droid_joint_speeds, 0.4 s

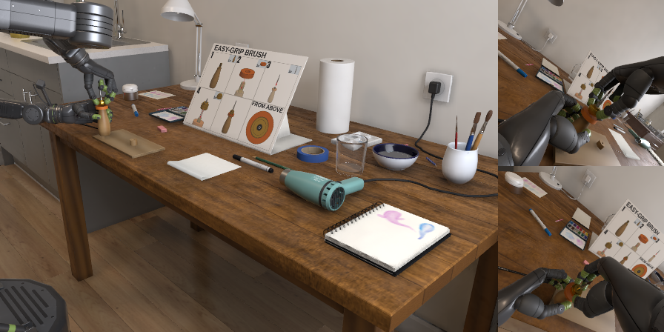R joints 81 26 -99 109 39 -81 96, 467 -49 120, -1 1 -100, 100 -9 -1, 16, tips 14 32 124, 23 64 126, 6 60 124, -10 41 57, -21 40 52. L joints 17 22 -50 86 36 8 70, 465 -47 73, 18 -98 -12, -98 -16 -13, 22, tips 17 -31 123, 21 -67 125, 4 -68 125, -13 -68 121, -28 -65 109. Torso joints 312. Base. Camera -193 -1395 476, 64 67 -37, 72 -69 0

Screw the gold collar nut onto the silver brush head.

[-0.02, -0.59, 0.08, -0.72, 0.63, -1.00, 1.57, 0.99, 0.000, 0.000, 0.000, 0.000, 0.000, 0.000, 0.000, 0.000, 0.000, 0.000, 0.000, 0.000, 0.000, 0.000, 0.000, 0.00, 0.00, 0.00, 0.00, 0.00, 0.00, 0.00, 0.93, -0.002, 0.001, 0.003, 0.000, 0.000, 0.000, 0.000, 0.000, 0.000, 0.000, 0.000, 0.000, 0.000, 0.000, 0.000, 0.001, 0.000, 0.000, 0.000]
